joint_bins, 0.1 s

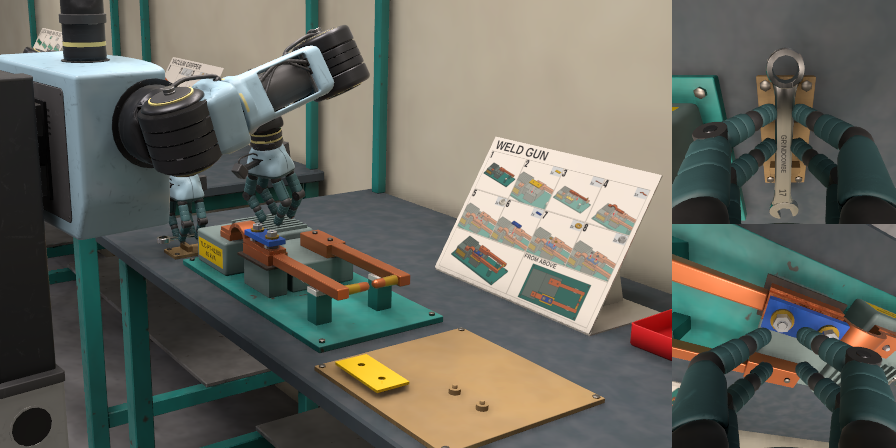R joints 107 0 -110 88 -82 67 160, 444 85 153, 17 5 -98, -26 97 0, 21, tips 19 -18 131, 19 19 131, -19 19 131, -19 -19 131. L joints 95 73 -120 94 -92 63 105, 449 425 33, 2 1 -100, 11 99 1, 10, tips 19 14 130, 19 -13 130, -19 -14 130, -19 13 131. Torso joints 766. Base. Camera -524 -1290 611, 60 75 -27, 78 -63 1

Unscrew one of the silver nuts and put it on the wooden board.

126 127 126 127 126 126 128 48 128 128 128 128 128 128 128 128 128 128 128 128 126 128 127 128 126 126 129 0 128 128 128 128 127 129 128 128 128 128 128 128 128 128 128 128
